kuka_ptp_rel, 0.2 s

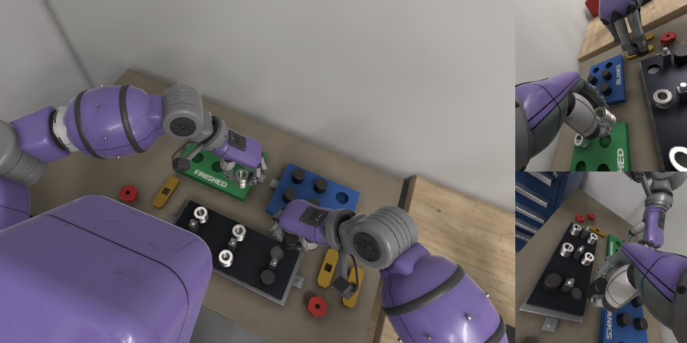R joints 143 55 -96 111 118 -61 -25, 468 -107 117, 1 0 -100, 22 98 0, 23, tips 15 27 124, 24 65 125, 6 64 125, -10 42 56. L joints 135 38 -91 94 107 -59 -12, 555 43 105, 0 0 -100, -41 91 0, 22, tips 15 -27 124, 24 -64 126, 6 -64 125, -10 -42 57. Torso joints 331. Camera 262 -84 709, 46 15 -87, 42 -91 7

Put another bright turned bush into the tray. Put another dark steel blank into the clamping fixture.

R: PTP_REL {A1 -1.72, A2 -0.38, A3 -2.26, A4 2.15, A5 -1.77, A6 3.01, A7 -1.01}
R: GRIP(8.2)
R: SET_ring({ring_x 0.0, ring_y 1.7, ring_z -1.4})
L: PTP_REL {A1 -1.94, A2 -0.61, A3 -1.65, A4 -6.29, A5 1.05, A6 1.51, A7 -4.56}
L: GRIP(7.4)
L: SET_ring({ring_x 0.0, ring_y -1.7, ring_z -1.4})
